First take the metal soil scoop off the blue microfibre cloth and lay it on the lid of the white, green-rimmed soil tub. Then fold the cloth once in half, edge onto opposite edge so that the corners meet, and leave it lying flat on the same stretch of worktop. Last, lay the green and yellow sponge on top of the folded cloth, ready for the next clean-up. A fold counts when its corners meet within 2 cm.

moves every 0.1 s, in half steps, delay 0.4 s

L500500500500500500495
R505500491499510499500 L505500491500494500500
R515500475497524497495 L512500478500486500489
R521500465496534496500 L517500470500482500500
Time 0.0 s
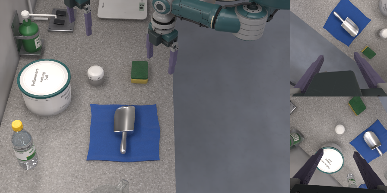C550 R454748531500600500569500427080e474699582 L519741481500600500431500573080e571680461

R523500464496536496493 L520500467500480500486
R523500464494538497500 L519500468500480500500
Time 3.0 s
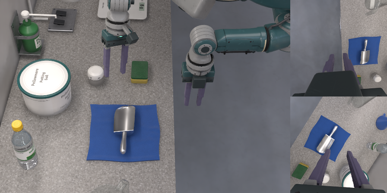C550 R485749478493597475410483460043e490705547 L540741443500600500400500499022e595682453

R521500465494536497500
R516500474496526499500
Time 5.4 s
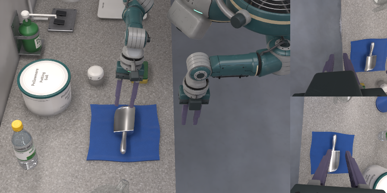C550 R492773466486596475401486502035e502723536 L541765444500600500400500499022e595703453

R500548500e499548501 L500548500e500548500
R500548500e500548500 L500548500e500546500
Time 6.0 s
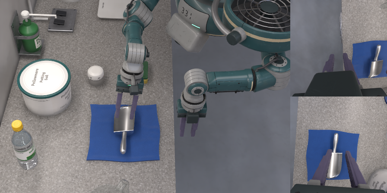C550 R492789466486596475401486502035e502741536 L541781444500600500400500499022e595720453

R500534500e497542500 L500534500e500542500
R500526500e499532499 L500526500e500532500
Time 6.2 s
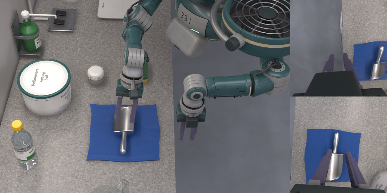C550 R492793466486596475401486502035e502743536 L541785444500600500400500499022e595723453

R500514500 L500516500e500518500
L500506500
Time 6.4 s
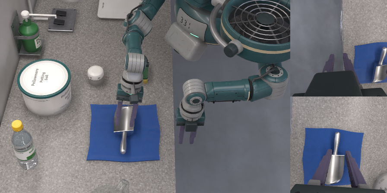C550 R492798466486596475401486502035e502748536 L541790444500600500400500499022e595728453

R499502499
hold
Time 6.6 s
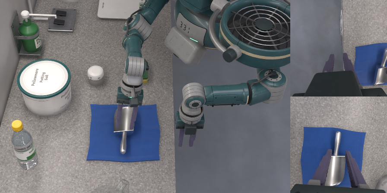C550 R492801466486596475401486502035e502753536 L541793444500600500400500499022e595732453

hold
hold
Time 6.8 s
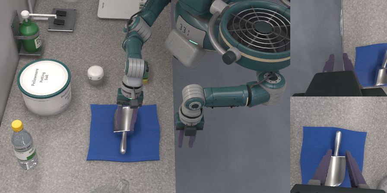C550 R492802466486596475401486502035e502755535 L541794444500600500400500499022e595734453

R497526494499504501500
R494552492497506500497
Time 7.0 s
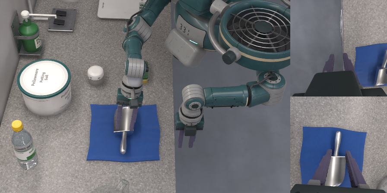C550 R492802466486596475401486502035e502755535 L541794444500600500400500499022e595734453

R496566496
R497560500
R499548507
